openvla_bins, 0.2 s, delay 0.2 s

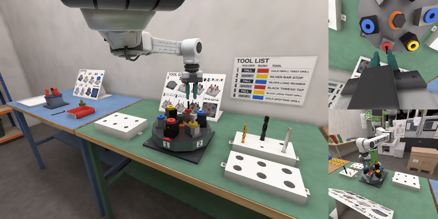R 134 -65 752, 4 93 36, -100 5 -1, 25. Base. Camera 415, -4 -93 -36

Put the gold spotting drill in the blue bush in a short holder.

154 136 117 127 101 118 76 128 128 128
